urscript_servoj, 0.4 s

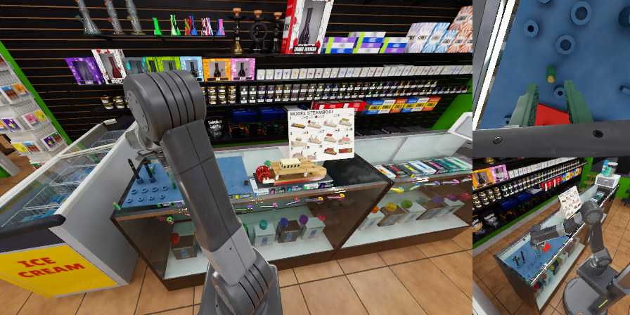R joints -50 32 81 0 67 97, 428 340 85, 0 0 -100, 73 68 0, 31. Torso joints 480. Head 4 36. Camera -82 8 579, 81 6 -59, 7 -100 0
servoj([-0.8751, 0.5547, 1.4127, 0.0010, 1.1758, 1.6996])
rq_move(183)
set_torso([0.480])
set_head([0.0691, 0.6281])

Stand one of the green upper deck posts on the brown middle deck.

servoj([-0.8767, 0.6072, 1.4645, 0.0009, 1.0723, 1.6924])
set_head([0.0710, 0.6283])
